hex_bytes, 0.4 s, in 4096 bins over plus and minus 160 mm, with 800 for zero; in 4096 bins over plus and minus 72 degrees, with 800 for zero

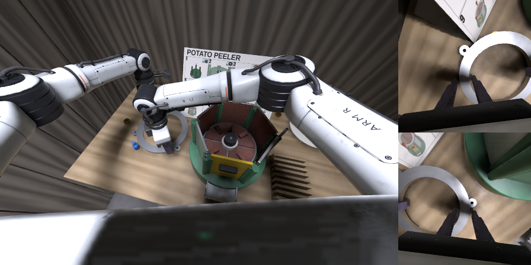R -131 493 264, 0 100 2, 36 2 -93, 44. L -208 495 461, -1 100 2, 35 2 -94, 44. Base. Head -3 56. Camera 524, 0 83 56, 100 0 0

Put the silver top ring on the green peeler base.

7E87FF8B8800800800A767FF80288E800800800A75800800800800800
